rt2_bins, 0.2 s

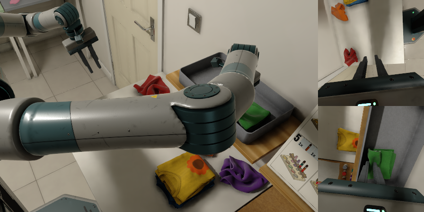R 735 -330 415, 20 2 -98, 97 9 20, 17. L 456 238 345, 21 -10 -97, -98 -1 -21, 29. Base. Camera 175 -720 1115, 37 58 -73, 84 -54 0

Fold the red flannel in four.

0 128 128 135 128 131 126 222 128 128 128 128 128 128 197 128 128 128
